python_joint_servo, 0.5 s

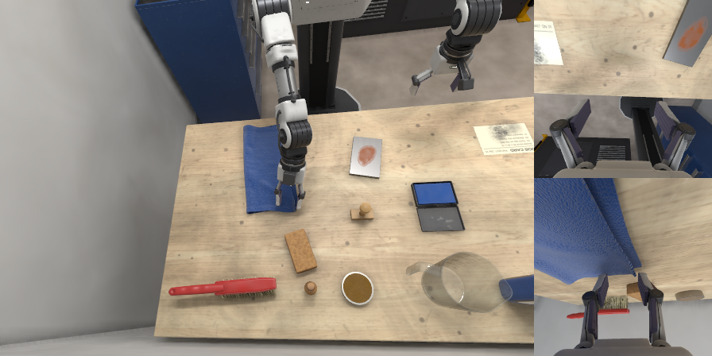R joints 107 -11 48 -21 -31 39, 829 -168 39, 51 -15 -84, 23 97 -3, 48. L joints 145 0 98 0 -47 0, 563 249 159, 0 0 -100, 0 -100 0, 96. Torso joints 669. Camera 1112 -129 804, -43 -12 -90, 0 99 -13
right.servo_j([1.871, -0.184, 0.835, -0.371, -0.545, 0.686])
right.gripper.move(0.048)
left.servo_j([2.535, 0.000, 1.719, -0.001, -0.812, 0.001])
left.gripper.move(0.096)
torso.move(0.669)

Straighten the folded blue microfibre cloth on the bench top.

right.servo_j([2.056, -0.173, 1.064, -0.301, -0.543, 0.767])
left.servo_j([2.534, 0.000, 1.718, -0.001, -0.813, 0.001])
